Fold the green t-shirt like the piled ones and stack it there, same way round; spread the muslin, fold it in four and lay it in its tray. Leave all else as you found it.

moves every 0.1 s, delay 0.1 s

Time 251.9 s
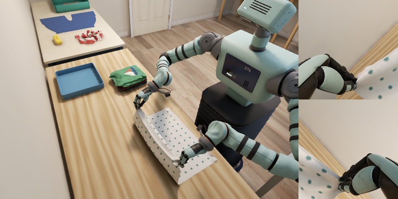C544 R493675425463590476424456452000t513531605i519541605m505540605e535661520 L541675346463590476576544548000t511465604i519461604m503464603e638642325

B463500500
L495502497 B478500500
hold
hold
hold
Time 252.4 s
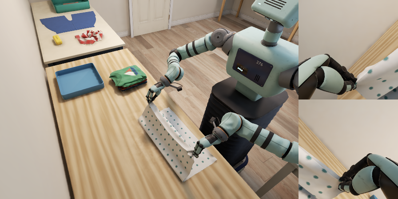C544 R502675430464590476424456452000t513531605i519541605m505540605e544661525 L550675352463590476576544548000t511465604i519461604m503464603e646642331

hold
hold
R505496502
hold
hold
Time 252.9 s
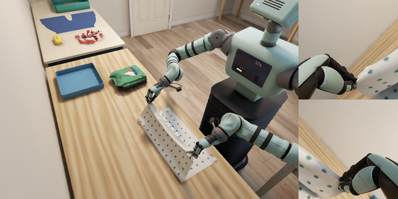C544 R502675431463590476424456452000t513531605i519541605m505540605e544661525 L550674352463590476576544548000t511465604i519461604m503464603e646642331

hold
hold
hold
hold
hold
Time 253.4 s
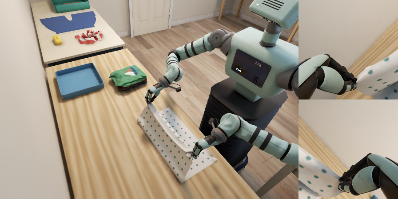C544 R502675430463590476424456452000t513531605i519541605m505540605e544661525 L550675352463590476576544548000t511465604i519461604m503464603e646642331

hold
hold
R503500501 L503500501
R506501503499500501500 L506501503499500501500
R510503506499500502500 L510503505499500502500
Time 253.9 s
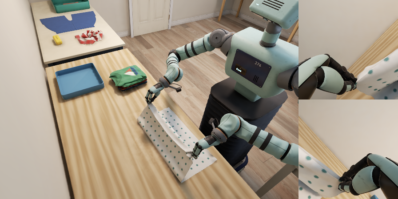C544 R503676431463590475424456452000t513531605i519541605m505540605e545661526 L551675352463590476576544548000t511465604i519461604m503464603e647643331

R513506508498500503500 L514506507498500503500
R517509510498500504500 L518510508497500504500
R519512512498500505500 L521512509497500505500
R520515512497500505500 L521514510497500505500
R519516511497500505500e519509514 L520515510497500505500e514513504
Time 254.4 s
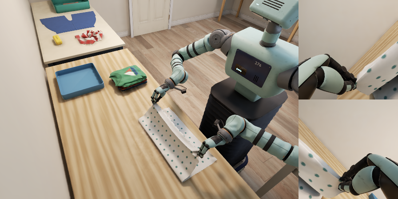C544 R512682436456585472428448454000t513531605i519540605m505540605e553667534 L560681357456585471572552546000t511465604i519461604m503464603e654650333

R518516510497500505500e518508513 L519517510498500504500e512512504
R517517509498500504500e519508511 L518518510498500504500e512513505
R516519509498500503500e519508510 L517519509498500504500
R515520509498500503500e519507509 L515519508498500503500
R513517507498500503500e516506507 L512518507498500502500
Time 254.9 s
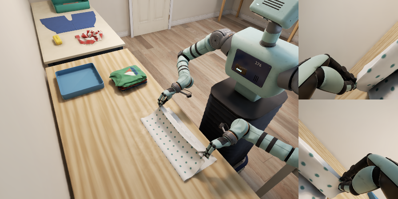C544 R520692442450581468432441457000t513531605i519540605m505540605e564671541 L569692362450581468568559543000t511465604i519461604m503464603e661657336

R510513505499500502500 L510514506499500502500
R507510503 L507509504499500502500
R504506502499500501500 L504505502
L502502501
R501499501
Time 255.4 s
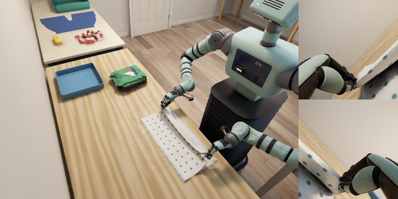C544 R523697443448579466434438458000t513531605i519540605m505540605e568673542 L572697364448579466566562542000t511465604i519461604m503464603e663660338

hold
hold
hold
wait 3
R502500501 L502501501
R504503502501500500500 L504503501
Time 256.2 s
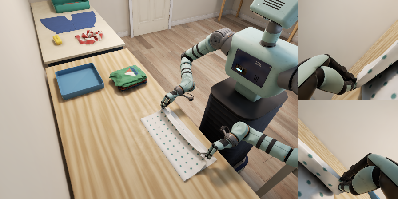C544 R523697443448579466433438458000t513531605i519540605m505540605e569673542 L572697364448579466567562542000t511465604i519461604m503464603e663660338

R506505503501500499500 L505505502501500499500
R507507503501500499500 L507506503
R507508503501500499500 L507508503501500499500
R507507503501500499500 L507508503501500499500
R506506503501500499500 L506506502501500499500
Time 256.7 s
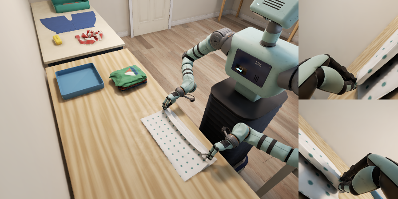C544 R526702445450580468432440457000t513531605i519540605m505540605e571674543 L575702365450580468568560543000t511465604i519461604m503464603e666662339

R504504502 L504503501
L502501501
hold
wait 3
Rt502520492i498490495m499495497 L501498500t503483493i497508496m501501499
Rt501506497i499502500m499505500 Lt502497498i499497500m500491502
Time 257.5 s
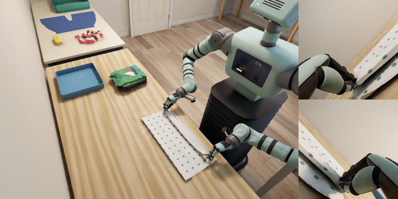C544 R527703445450581468432441456000t513531605i519540605m505540605e572674544 L576703365450581468568559544000t511465604i519461604m503464603e666662339

R501498501t500491499i500515501m499513499 L501498500t502513500i501481502m500478502
Rt500485499i497520501m499518500 Lt502519500i501482500m500477501
Rt500483500i498520499m499517500 Lt503521500i499479499m500481500
Rt500490500i498511499m499512500 Lt501511500i499489499m500491500
Rt500497500m500506500 Lt500504500i500495500m500497500
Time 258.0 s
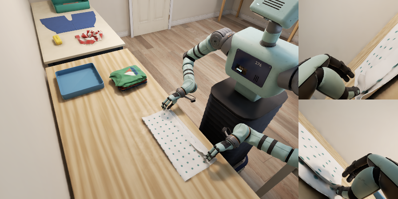C544 R527703445450581468432441456030t513518604i518561605m504559605e572674544 L576703365450581468568559544031t513483604i518439605m504439605e666662339

Ri500500501
Ri500499500
R501498500 L501498501i500501500
Lt500499500
R500497500 L501497500
hold
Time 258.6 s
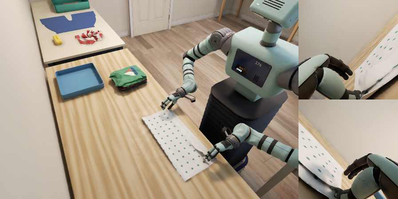C544 R527703445450581468432441456033t513516604i517562605m504563605e572674544 L576703365450581468568559544034t513484604i518438605m503437605e666662339

hold
R501498501 L500498501
R501497501
L501497500
R501498500
R501497500500500499500 L501497501
